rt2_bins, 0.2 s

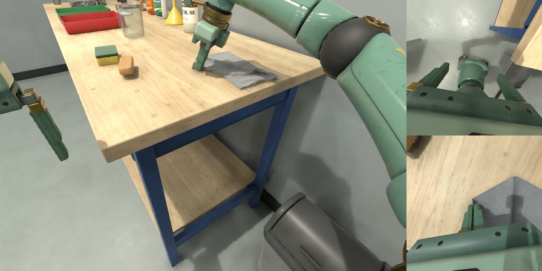R 730 -353 917, 28 19 -94, 56 -83 0, 2. L 526 68 944, -13 0 -99, 0 -100 0, 110. Camera 259 -47 1135, 63 -42 -65, -56 -83 0

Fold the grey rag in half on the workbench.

0 131 120 139 128 128 128 254 128 128 128 128 128 128 0
